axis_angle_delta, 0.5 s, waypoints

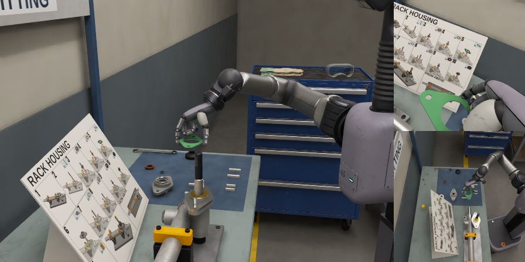R 472 -201 191, 13 48 -87, 96 -27 -1, 40, tips 12 4 105, 13 75 105, 5 38 53, -8 36 47. Base. Camera 593 850 572, -12 -94 -31, -99 13 -1

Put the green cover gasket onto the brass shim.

position: 0.4 6.2 5.4; rotation: -0.08 -0.12 0.99 2.9; gripper: 2.6; thumb: 0.2 0.7 0.0; index: 0.0 -0.6 0.1; middle: 0.0 -0.1 0.0; ring: 0.0 -0.1 0.0
base: 0.0 0.0 0.0
